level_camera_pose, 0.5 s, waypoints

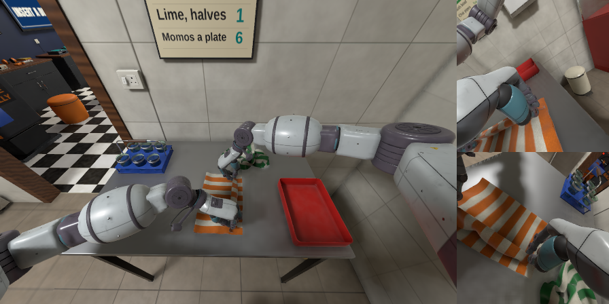R 24 606 479, 28 96 -1, -96 28 4, 0, tips 23 54 151, 34 68 154, 5 65 153. L 15 606 243, 29 96 -1, -96 29 4, 0, tips 21 -42 152, 30 -58 153, 8 -57 152. Base. Head 0 43. Camera 1502, 0 68 73, 100 0 0
R506652370528596499404528504000t500500500i500500500m500500500 L504651311529596499404529504000t500500500i500500500m500500500 B500500500 E500500

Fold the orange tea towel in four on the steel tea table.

R504653370514599500401514504000t503524489i495480491m501493496 L502653311515599500401515505000t504472489i498519491m499507496
